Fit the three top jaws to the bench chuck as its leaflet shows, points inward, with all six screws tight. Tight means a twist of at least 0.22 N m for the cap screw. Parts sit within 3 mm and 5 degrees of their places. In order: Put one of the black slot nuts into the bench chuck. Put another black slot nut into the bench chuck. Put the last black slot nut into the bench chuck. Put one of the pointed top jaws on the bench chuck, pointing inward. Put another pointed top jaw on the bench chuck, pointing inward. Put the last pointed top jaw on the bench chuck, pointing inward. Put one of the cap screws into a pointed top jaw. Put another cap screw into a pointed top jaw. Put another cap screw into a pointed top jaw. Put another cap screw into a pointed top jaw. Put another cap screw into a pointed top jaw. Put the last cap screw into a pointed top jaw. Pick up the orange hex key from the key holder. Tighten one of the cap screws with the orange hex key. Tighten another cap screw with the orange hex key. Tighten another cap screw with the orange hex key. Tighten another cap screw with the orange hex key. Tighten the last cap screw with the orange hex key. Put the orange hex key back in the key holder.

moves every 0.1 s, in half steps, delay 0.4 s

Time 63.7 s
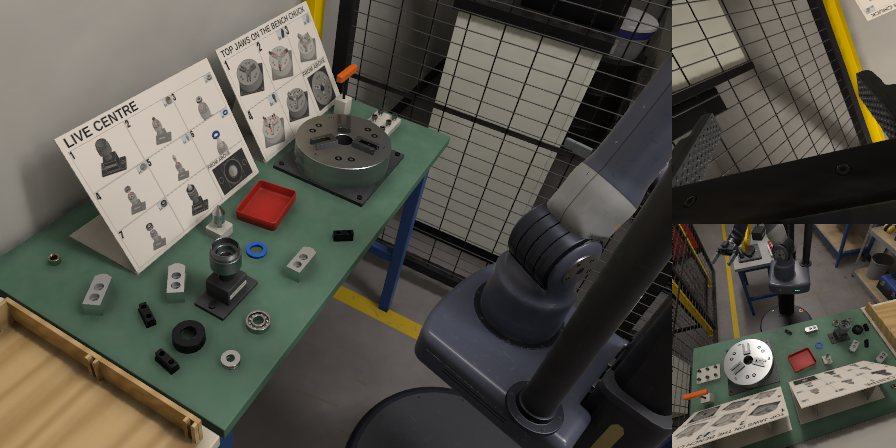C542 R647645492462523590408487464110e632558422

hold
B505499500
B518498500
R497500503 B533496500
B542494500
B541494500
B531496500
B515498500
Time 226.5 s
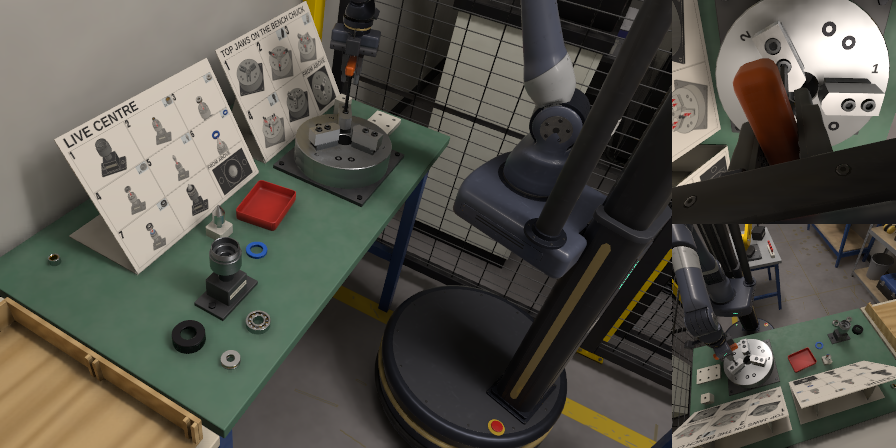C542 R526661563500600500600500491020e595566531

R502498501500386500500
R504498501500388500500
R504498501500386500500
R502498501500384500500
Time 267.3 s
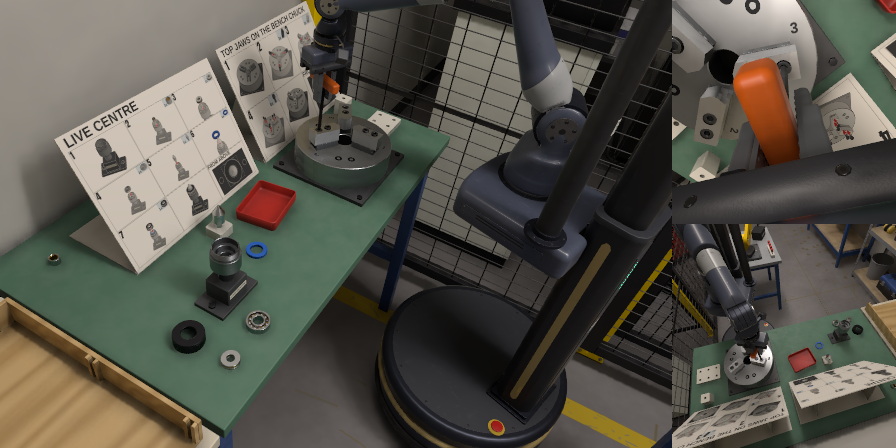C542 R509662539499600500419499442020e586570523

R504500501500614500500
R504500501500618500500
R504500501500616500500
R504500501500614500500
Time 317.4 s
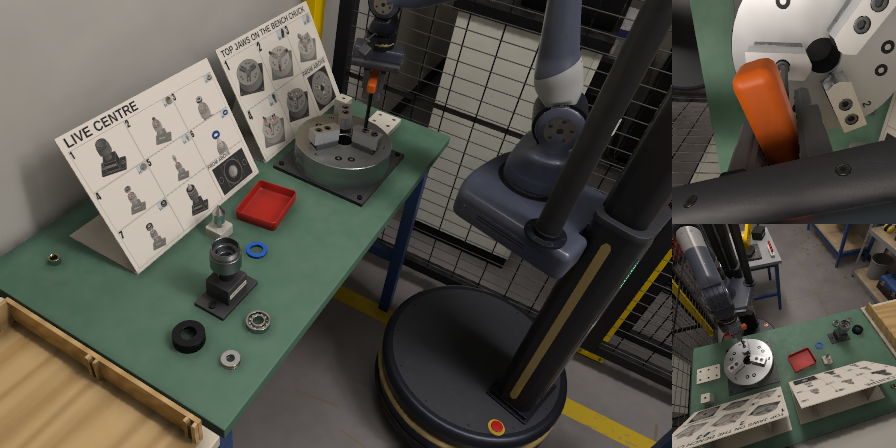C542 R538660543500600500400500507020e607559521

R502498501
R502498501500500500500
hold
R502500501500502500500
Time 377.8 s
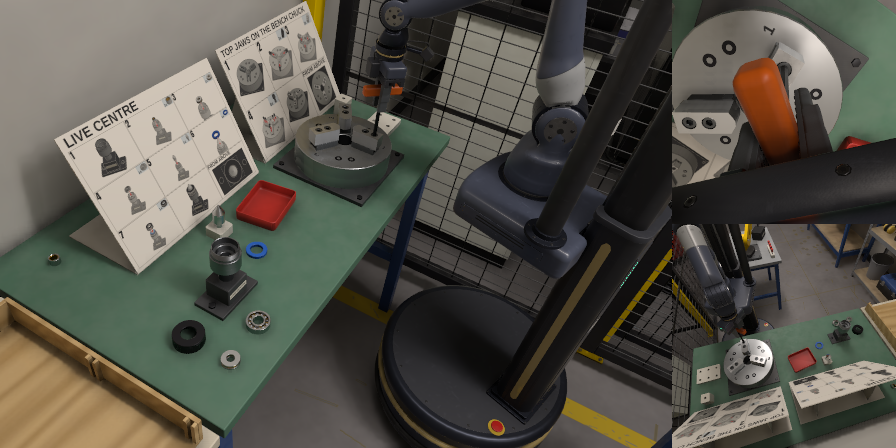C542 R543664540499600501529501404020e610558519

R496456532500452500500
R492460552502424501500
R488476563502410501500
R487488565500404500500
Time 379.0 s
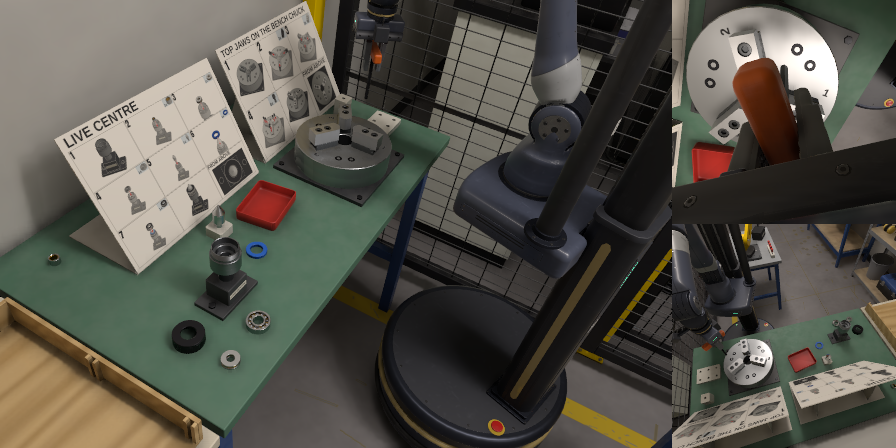C542 R538653566499600500598501522020e607560528

R488520568500400500500
R488522568500400500500
R489526566502402501500
R489532566502400501500
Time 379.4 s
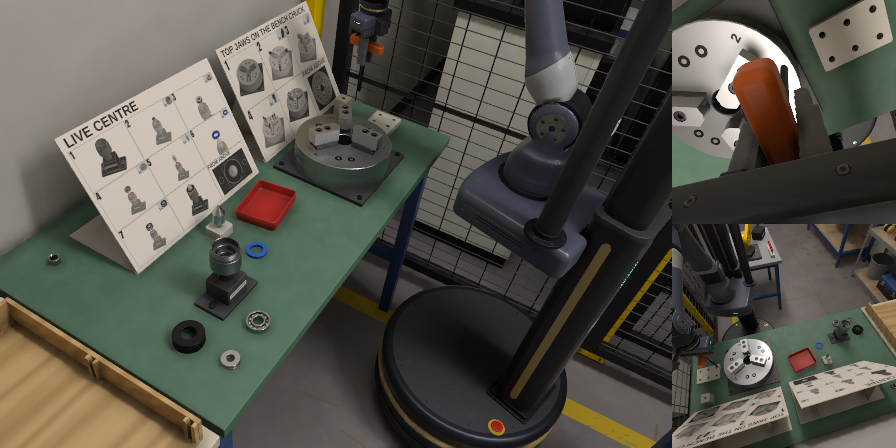C542 R535656581499600500557500582020e600565536

R489536566500400500500
R487542565500402500500
R488550561502410501500
R492554550502424501500
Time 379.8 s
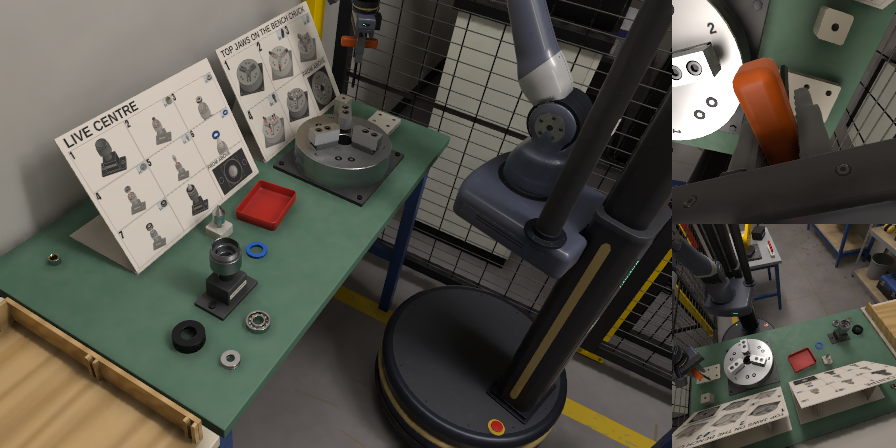C542 R532662596500600500484500599020e594572546

R496546532502450501500
R498532514502476501500
R501516503
R502506501
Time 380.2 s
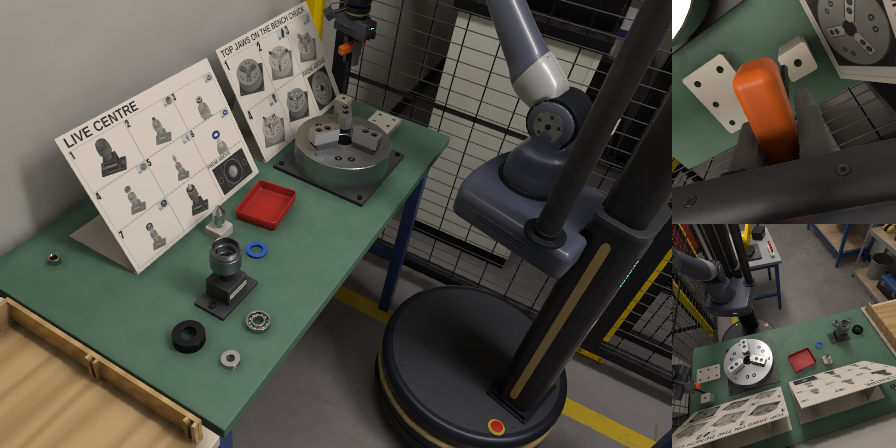C542 R529673610501600500424500564020e587583556

R502500501499498502500
hold
R503498499500500500500
hold
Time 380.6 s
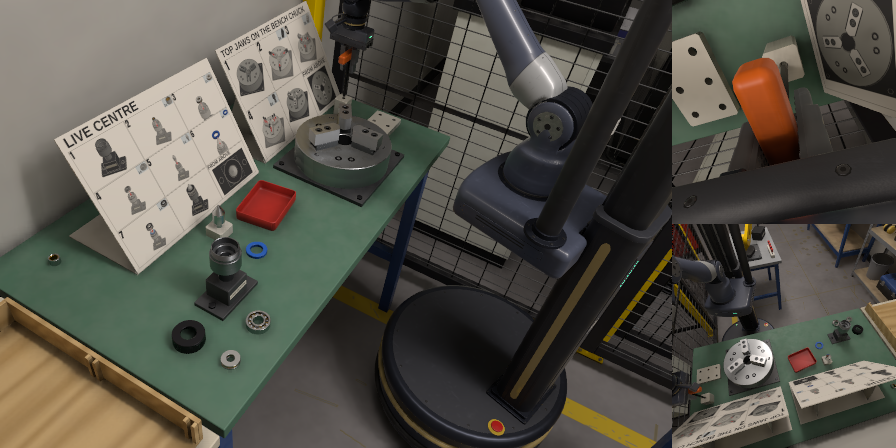C542 R528679614501600501414500550020e585589560

hold
R503504499
R503512497
R503522497
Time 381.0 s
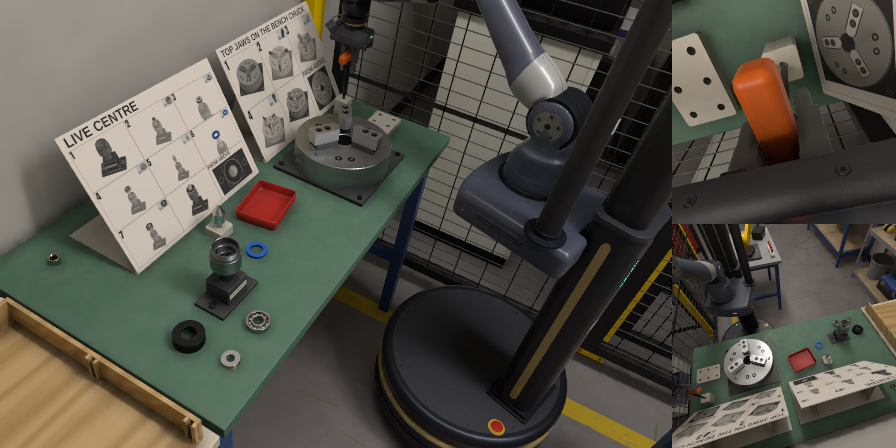C542 R528679614500600501413500550020e585589561

R501530498
R500538500
R503544499
R503536499
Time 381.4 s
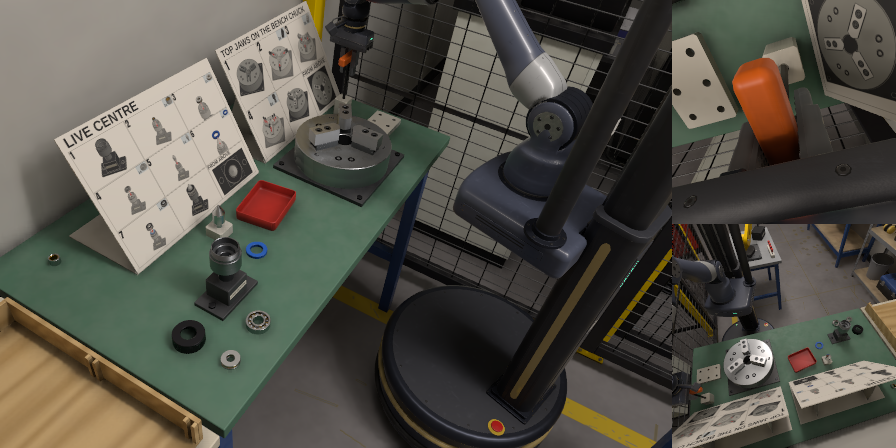C542 R528682614500600501413500550020e585589561

R503522499
R502510501
R502504501
hold
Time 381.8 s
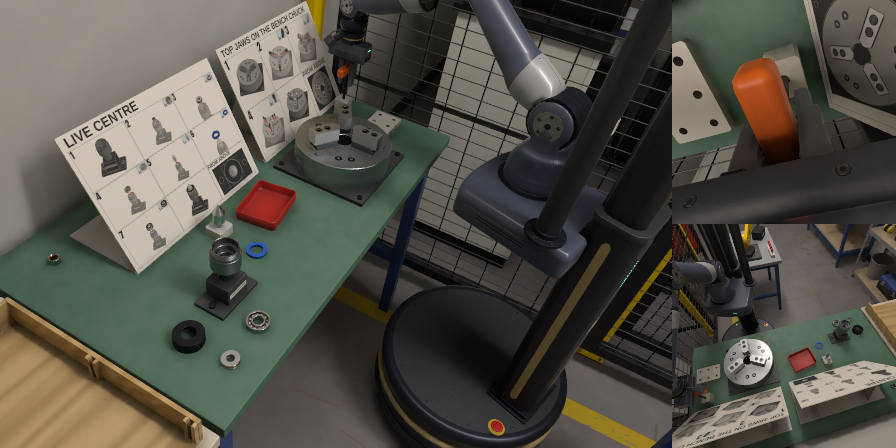C542 R528691614500600501413500550020e583593562

hold
R503498499500500500516
hold
hold
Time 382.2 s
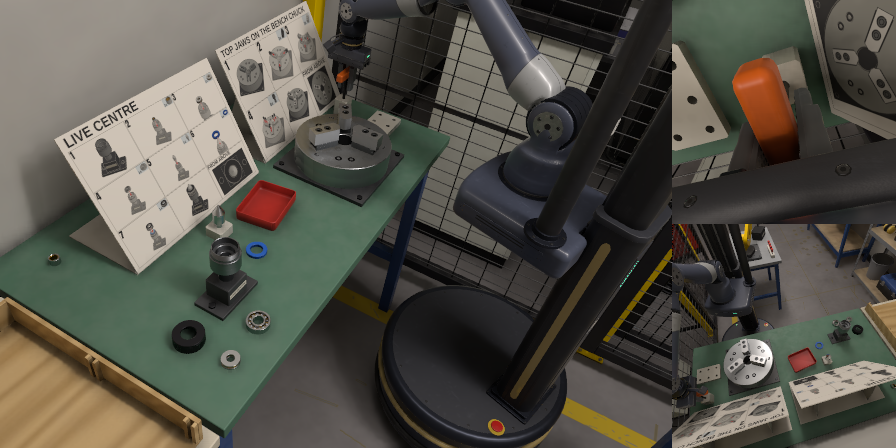C542 R528693614500600501413500550020e582594563

hold
hold
hold
R503478499
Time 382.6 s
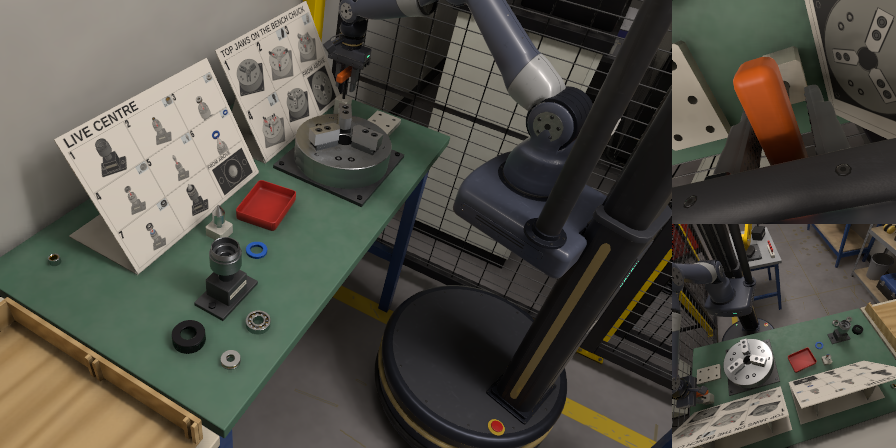C542 R528693614500600501413500550036e582594563

R503456499
R501430498
R503416499500500500503
R509408492503500503500
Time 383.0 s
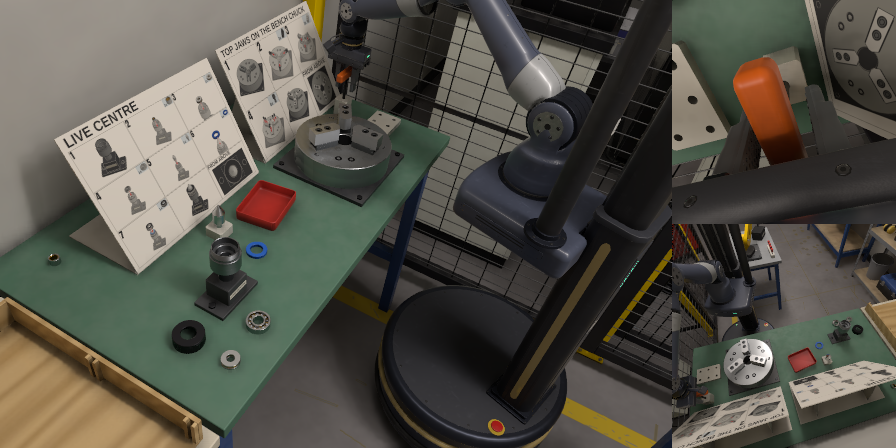C542 R528693614500600501413500550036e582594563

R521406482506500506506
R539410464514500515500
R557420449518500521508
R568430438524500524500
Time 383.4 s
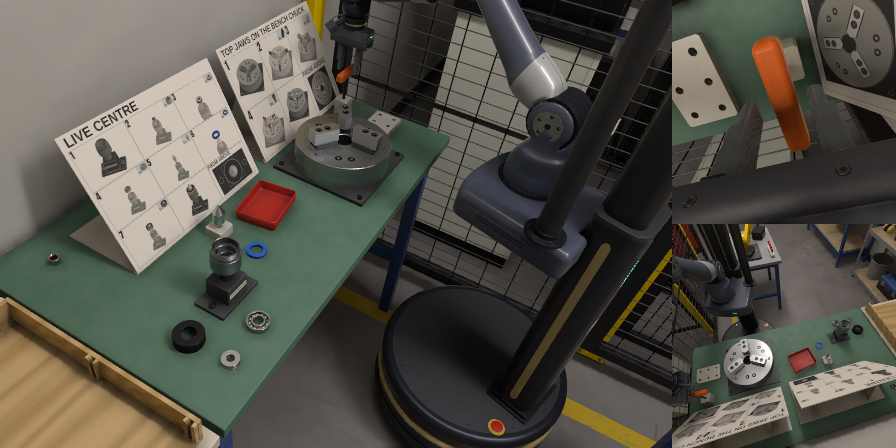C542 R528677613500600501413499550039e585588560

R569446436525500527506
R567466438521500526500
R560486446518500521500
R538504466511500512500
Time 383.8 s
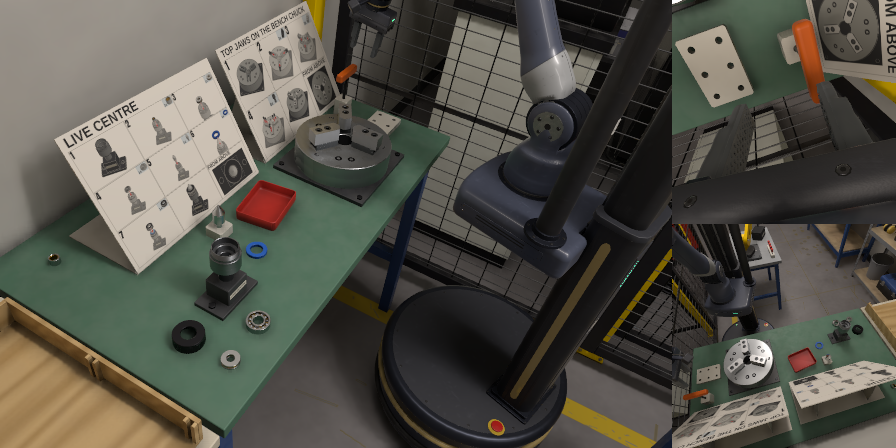C542 R538658604487598513414482549053e599570547

R517514487504500506500
R505514497
R503508499
hold
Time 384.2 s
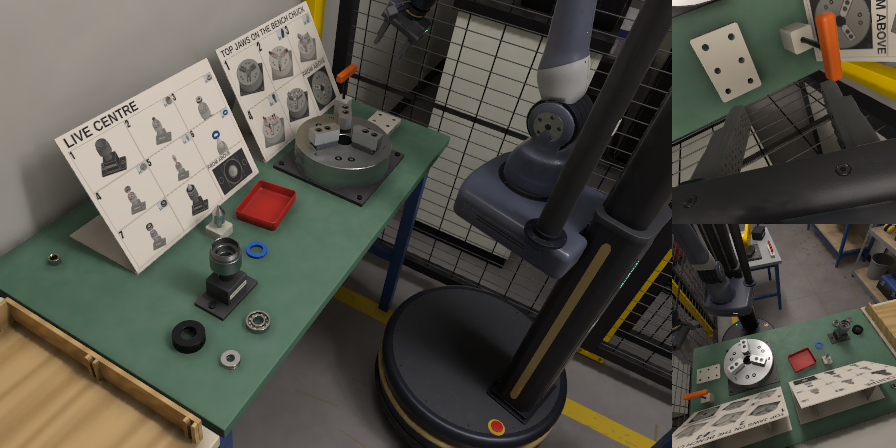C542 R551653592470591528420460544059e620556528

hold
hold
hold
hold
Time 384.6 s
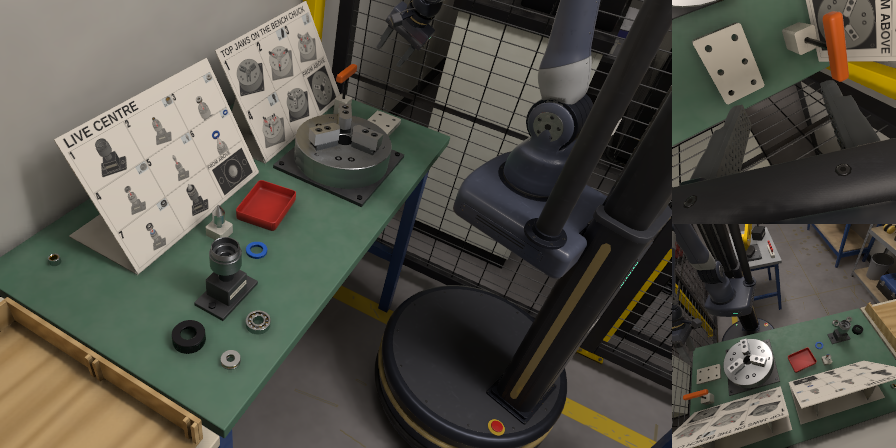C542 R552655591469590529420458544059e622555526

hold
hold
hold
hold
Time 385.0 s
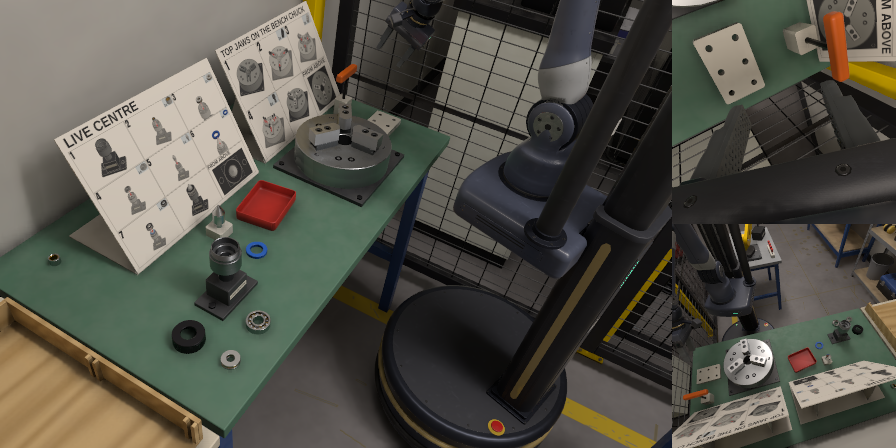C542 R552655591469590529420458544059e621556527

hold
hold
hold
hold
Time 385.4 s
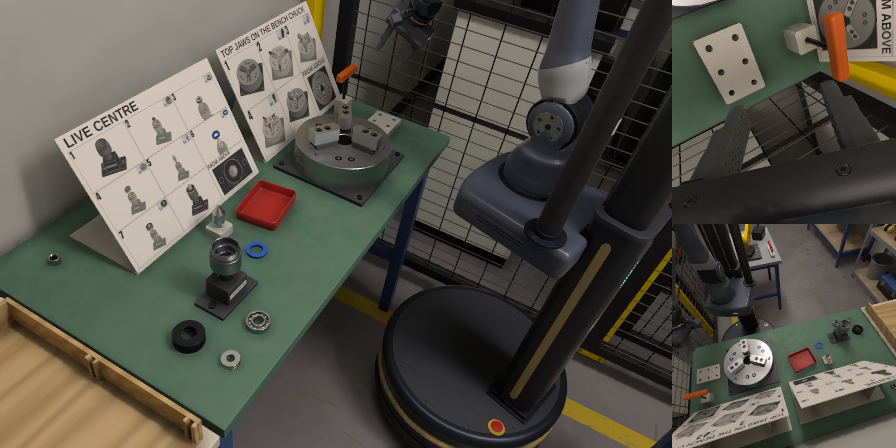C542 R552655591469590529420459544059e621556527

done
